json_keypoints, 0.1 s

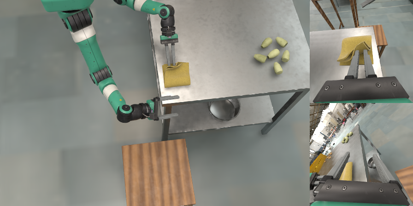R 366 -486 915, 93 17 -33, -12 -70 -71, 74. L 383 -243 876, 2 -77 -64, -100 -3 0, 13. Base. Camera 196 -1057 2316, 5 39 -92, 99 -12 1
{"right": {"points": [254.8, -506.6, 954.4, 372.0, -453.4, 947.9, 360.3, -518.9, 881.4]}, "left": {"points": [380.5, -150.4, 951.8, 366.3, -243.4, 875.5, 399.3, -242.6, 875.5]}, "base": [0.0, 0.0, 0.000]}

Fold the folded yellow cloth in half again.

{"right": {"points": [254.5, -506.6, 954.3, 371.7, -453.4, 947.8, 360.1, -519.0, 881.4]}, "left": {"points": [384.4, -159.7, 950.7, 380.5, -261.3, 884.8, 413.3, -257.1, 884.7]}, "base": [0.0, -0.1, 0.000]}
